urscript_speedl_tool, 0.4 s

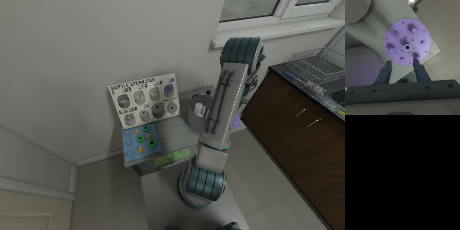R 389 650 559, -1 100 -1, 95 0 -30, 46. Base. Head -18 52. Camera 781, 0 79 61, 100 0 0

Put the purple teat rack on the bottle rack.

speedl(in_tool([0.017, 0.035, 0.154, -0.01, -0.01, -0.23]), a=5)
rq_move(154)
set_base([0.000, 0.000, 0.000])
set_head([0.00, 0.00])
